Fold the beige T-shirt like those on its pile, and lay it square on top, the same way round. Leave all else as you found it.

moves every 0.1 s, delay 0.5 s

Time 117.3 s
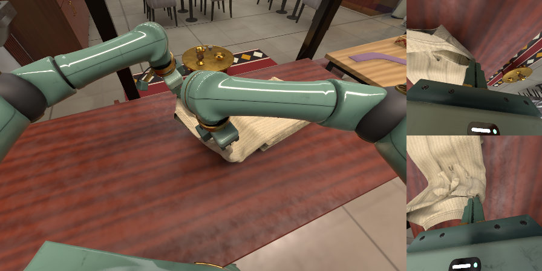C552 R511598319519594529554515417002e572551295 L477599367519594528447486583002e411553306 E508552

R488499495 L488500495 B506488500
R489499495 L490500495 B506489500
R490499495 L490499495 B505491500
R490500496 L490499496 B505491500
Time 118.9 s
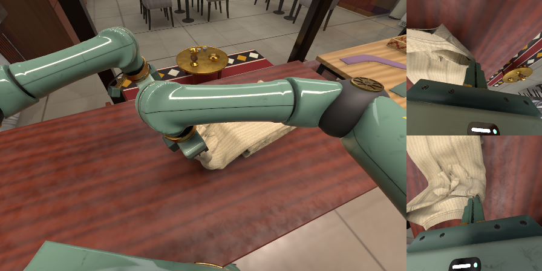C552 R495598312518594529554515417002e557548296 L462599360519594528447486583002e397553299 E508552

hold
R501497500499499504500 L501496501500499504500
R503495500498498508500 L501494503499499508500
R505494500498498510500 L503493503498498510500
R504494501498498510500 L503494503498498509500
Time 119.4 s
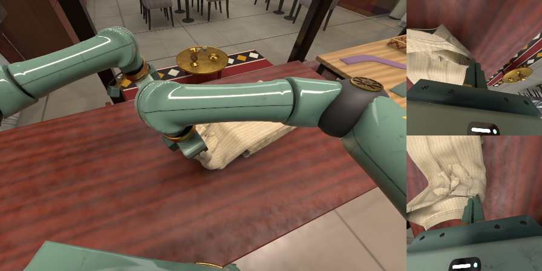C552 R495598313518594529554515417002e557548296 L462599360519594528447486583002e397553299 E508552

R504494501497498510500 L502494503499499509500
R504494501497498510500 L502494503499499509500
R504494501498498510500 L503493503499498509500
R505494501498498510500 L503493503498498509500
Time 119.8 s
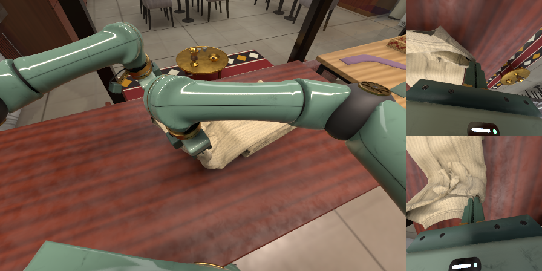C552 R496597313511596527554517418002e561550296 L462597361512596527447483583002e399551301 E508552

R505494501498498510500 L503494503498498509500
R504494501498498510500 L503494503499498509500
R504495501498497510500e514517491 L503495503499498509500
R504495501497497510500e514518490 L504494503499498508500
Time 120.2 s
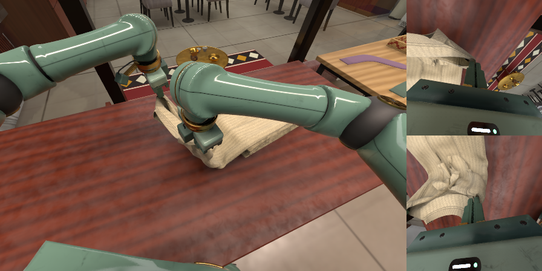C552 R498595314495597523554522419002e570555295 L463595363498597525447478582002e407547305 E508552

R505495501497497510500 L504494502499497508500
R504494501498497510500 L504494502499497509500
R505495502498497510500 L504495503499498509500
R505495502498497510500 L505494503499498508500
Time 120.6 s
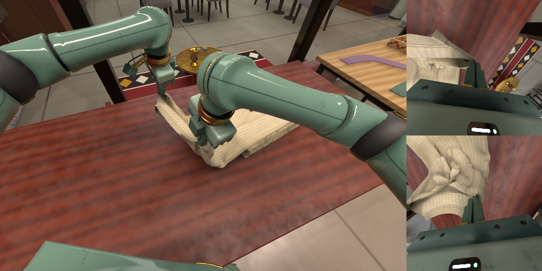C552 R500592314478596519553528420002e579563291 L465592365483596521448473581002e417542310 E508552

R505495502498497510500 L505494503499497508500
R505495502498497509500 L505495503499497509500
R506495502498497509500 L505495502499497509500
R506495501498496510500 L505495502499497508500
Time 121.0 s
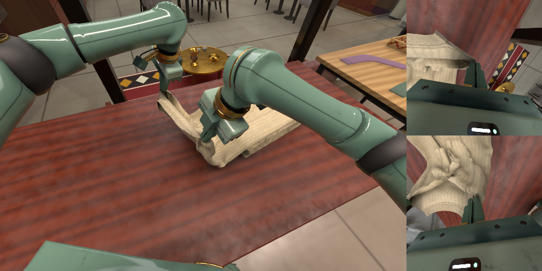C552 R503590315463592514552533421002e585569287 L466590366470593519449468580002e426539312 E508552

R506496501498496510500 L505495503499497508500
R505496502498497509500 L505495503499497508500
R504497502499498506500
R501499500 L501498500500500502500
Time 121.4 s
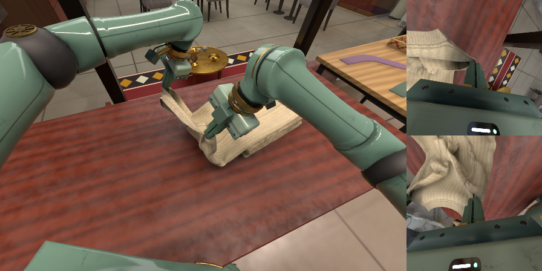C552 R505588317449586508551538422002e589574283 L469588368457589515450463578002e437537313 E508552

hold
hold
hold
hold
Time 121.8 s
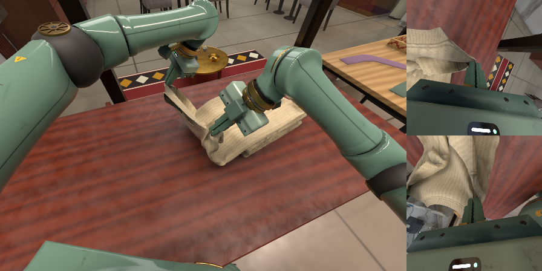C552 R507587318438579503549542424002e592578279 L471586369448585511450459577002e447536313 E508552

hold
hold
hold
hold
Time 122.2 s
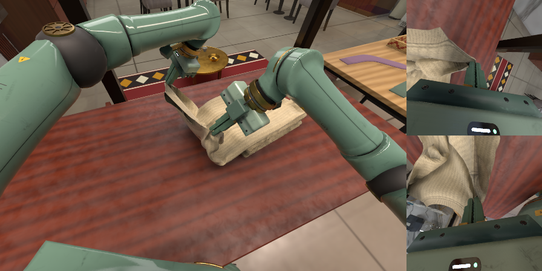C552 R507587318438579503549542424002e592578279 L471586369448584511451459577002e448536313 E508552

hold
hold
hold
hold
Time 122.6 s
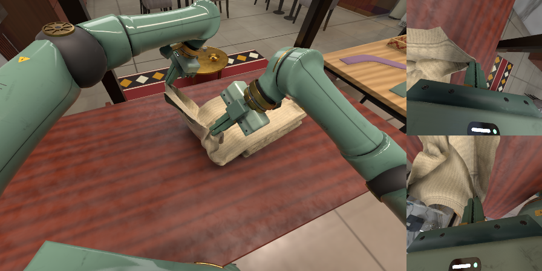C552 R507587318438579503549542424002e592578279 L471586369448584511451459577002e448536313 E508552

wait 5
R499499499
L499499499 B500499500
R498499499 L498499499 B501498500
R497499498 L497499498 B501497500
R496500499 L496500499 B501496500
R495500498 L494499498 B502496500
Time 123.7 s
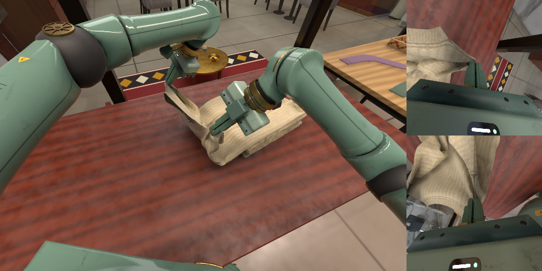C552 R507587318438579503549542424002e592578279 L471586369448584511451459577002e448536313 E508552

R495499498 L494499498 B503495500
R493499498e493502502 L493500498 B503494500
R493500498e492503502 L493500498 B503493500
R492499497500500500500 L492499497 B503492500
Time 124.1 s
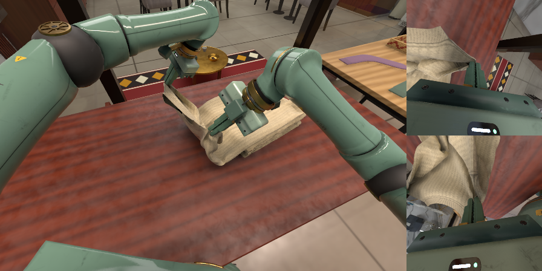C552 R506587317438579503549542424002e591578279 L470586369448584511451459577002e446536313 E508552

R491499496 L491499497 B503491500
R490499497 L489499497 B504490500
R489499497 L489499497 B504489500
R488500497 L489499497 B504489500
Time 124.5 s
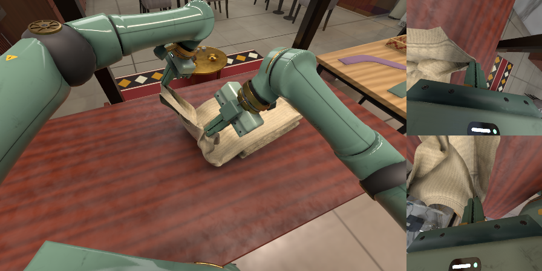C552 R503587317438579503549542424002e589579280 L467587368448584511451459577002e442536313 E508552

R488500496 L488499496 B505488500
R487499496 L487500496 B505487500
R487499496 L487500496 B505487500
R486499495 L486499496 B505487500
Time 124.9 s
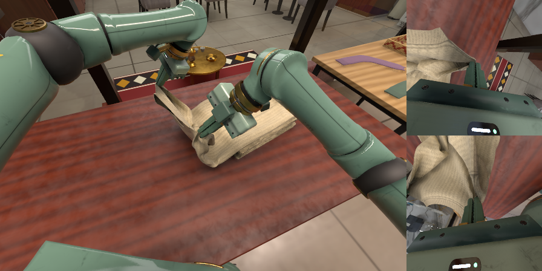C552 R499587315439579503550541424002e586578281 L462586367448584512451459577002e437535313 E508552

R485499495 L485499496 B506486500
R485499496 L484499496 B506486500
R485500496 L485499496 B506485500
R484500495e486503502 L485499495 B506485500
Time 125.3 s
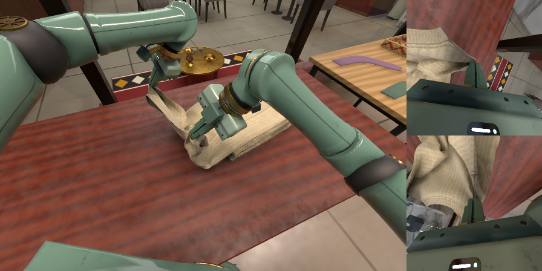C552 R493587314439579503550542424002e581578283 L457586365448584511451459577002e431534313 E508552

R484499495e485502502 L484499495 B506485501
R484499496e486501502 L483500496 B506484500
R484499496 L483500496 B506484500
R485499495 L485499495 B506484500
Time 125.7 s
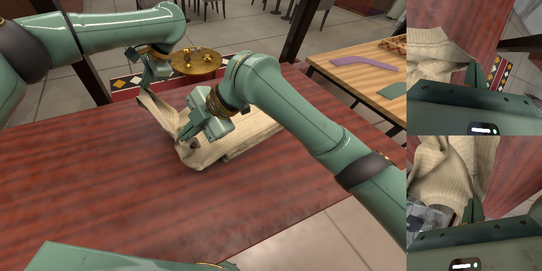C552 R486587312439579503550541424002e577578284 L450586364448585511451459577002e424534311 E508552

R484499495 L484499495 B506484500
R483499495 L483499495 B507484500
R484499495 L484499496 B507485500
R485500496 L484500496 B506485500
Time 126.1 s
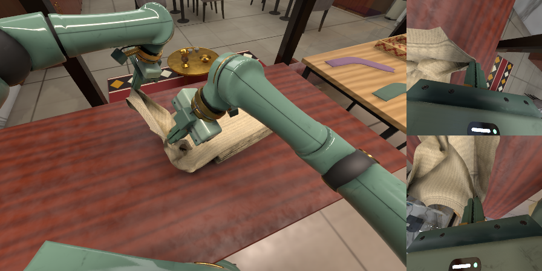C552 R480587311439579503550541424002e571579285 L444586362448585511451459577002e418534310 E508552

R484500496 L484500495 B506484500
R484499495 L485499495 B506485500
R485499495 L485499496 B506486500
R485499496 L484500496 B506485500
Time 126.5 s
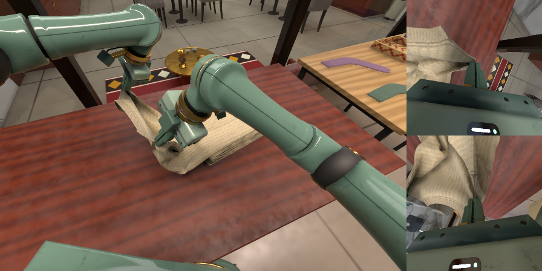C552 R472587309439579503550541424002e565578286 L436586360448584511451459577002e410533307 E508552

R486499496 L486499496 B505486501
R487499495e486501499 L488499496 B505487500
R486500495e487502498 L486499496 B505487500
R487500497e488500499 L487500496 B505487500
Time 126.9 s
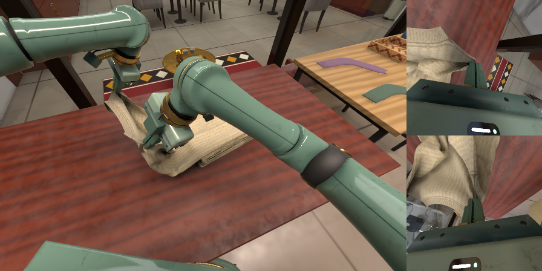C552 R465587307439579503550542424002e559578287 L429586358448584511451459577002e404534304 E508552

R489499497 L488499496 B505488500
R490499496 L489499497 B504489500
R489499497 L489500497 B504490500
R489499497 L490500497 B504491500
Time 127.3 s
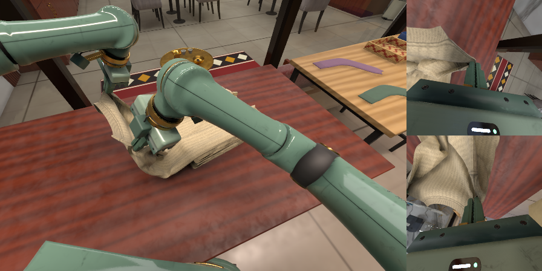C552 R460587305439579503550542424002e554577287 L423586357448585511451459577002e400534302 E508552

R491500497 L491499498 B504491500
R492499497 L492499497 B503492500
R494499498 L493499497 B503493500
R494499497 L493499498 B503493500
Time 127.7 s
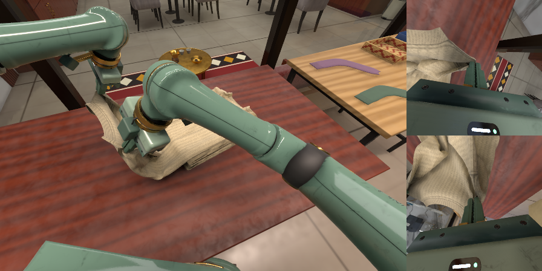C552 R454587304439579503550542424002e549577287 L418586356448584511451459577002e395535299 E508552

R494500498 L495500499 B502494500
R496500499 L496499498 B501496500
R496499498 L496499498 B501497500
R497499498 L496499499 B501497500
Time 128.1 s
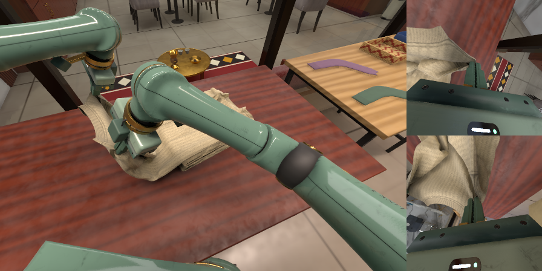C552 R450587303439579503550542424002e546576286 L414586355448584511451459577002e393535297 E508552

hold
R500499500
L500499499
hold
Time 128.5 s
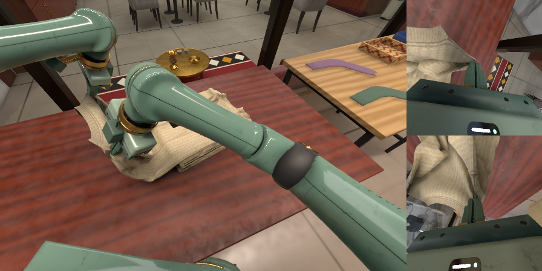C552 R448587303439579503550542424002e544576286 L412586354448584511451459577002e391535296 E508552

hold
hold
hold
hold
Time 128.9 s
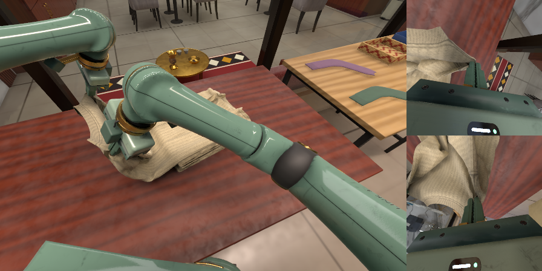C552 R448587303439579503550542424002e544575286 L411586354448584511451459577002e391535296 E508552

B501499500
hold
B501498500
B502497500
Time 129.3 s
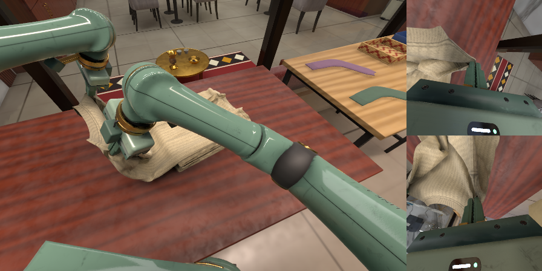C552 R448587303439579503550542424002e543575286 L411586354448584511451459577002e391535296 E508552

B503497500
B504496500
B504495500
B505495500
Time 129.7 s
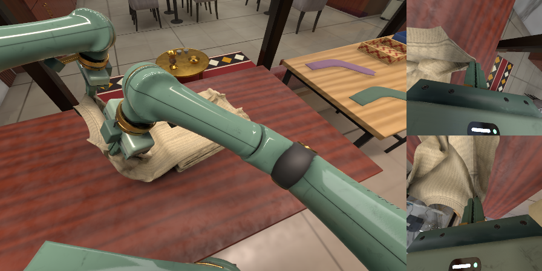C552 R448587303439579503550542424002e544575286 L411586354448584511451459577002e391535296 E508552

B505494500
B506493500
B506493500
B507493500
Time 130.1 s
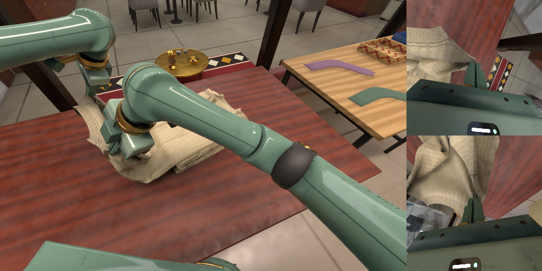C552 R448587303439579503550542424002e544575286 L411586354448584511451459577002e391535296 E508552

B507492500
B507491500
B508491500
B509490501
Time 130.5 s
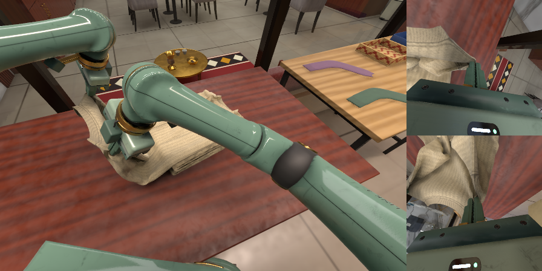C552 R448587303439579503549542424002e543575286 L411586354448584511451459577002e391535296 E508552

B509490501
B509490500
B510489500
B510488500
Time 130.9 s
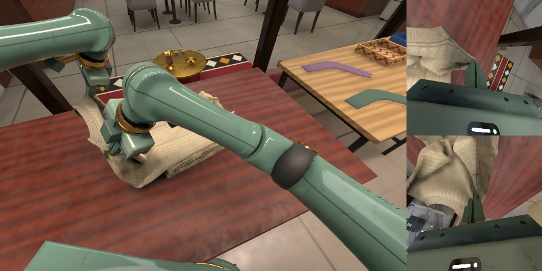C552 R448587303439579503549542424002e543575286 L411586354448584511451459577002e391535296 E508552

B510488500
B510488500
B511488500
B511488500
